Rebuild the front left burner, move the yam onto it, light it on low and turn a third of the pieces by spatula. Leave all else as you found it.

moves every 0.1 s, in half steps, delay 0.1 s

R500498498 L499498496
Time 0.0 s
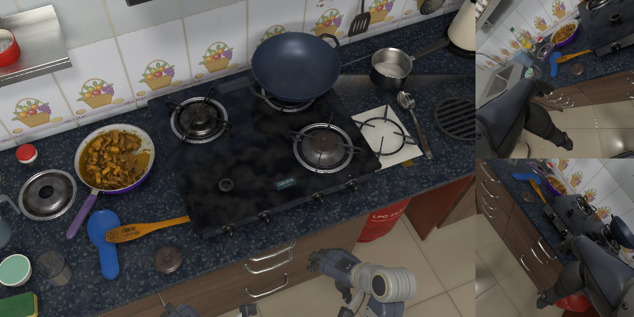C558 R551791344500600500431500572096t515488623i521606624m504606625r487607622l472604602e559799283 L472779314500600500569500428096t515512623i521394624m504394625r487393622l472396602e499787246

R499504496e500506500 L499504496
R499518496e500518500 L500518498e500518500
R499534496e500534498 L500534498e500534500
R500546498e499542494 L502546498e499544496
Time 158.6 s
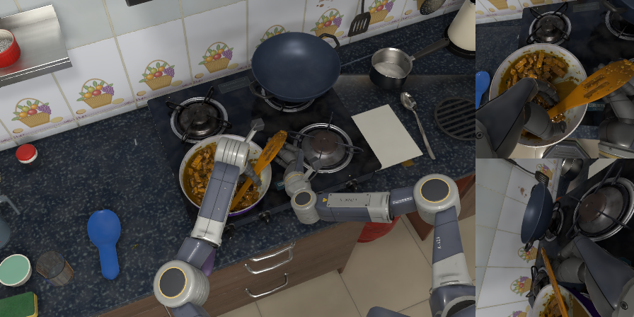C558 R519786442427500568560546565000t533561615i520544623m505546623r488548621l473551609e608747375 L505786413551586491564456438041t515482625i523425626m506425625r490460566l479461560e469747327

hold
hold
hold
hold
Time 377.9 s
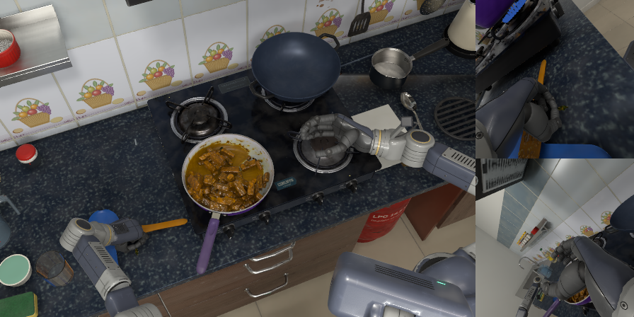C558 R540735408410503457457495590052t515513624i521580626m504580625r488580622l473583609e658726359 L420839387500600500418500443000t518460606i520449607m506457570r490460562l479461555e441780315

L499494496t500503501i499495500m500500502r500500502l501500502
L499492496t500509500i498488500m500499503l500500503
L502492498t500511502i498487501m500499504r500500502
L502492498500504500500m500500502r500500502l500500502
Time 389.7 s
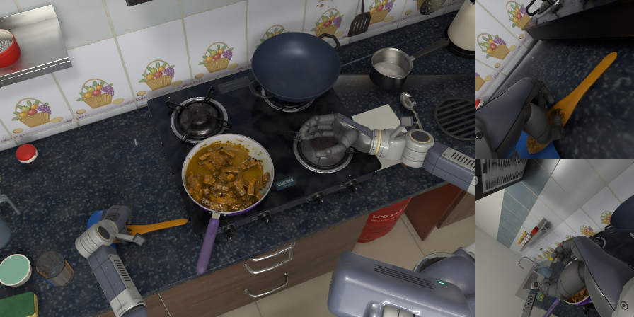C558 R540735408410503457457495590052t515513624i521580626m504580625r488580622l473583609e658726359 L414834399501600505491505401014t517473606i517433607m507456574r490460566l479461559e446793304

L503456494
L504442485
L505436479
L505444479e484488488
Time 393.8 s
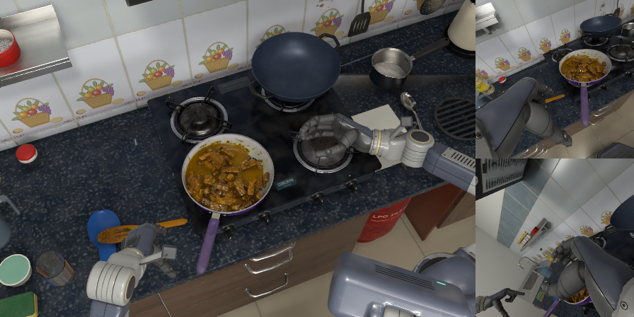C558 R540735408410503457457495590052t515513624i521580626m504580625r488580622l473583609e658726359 L458755351536593509527499404064t515507624i515401626m507456574r490460566l479461559e427766273

done
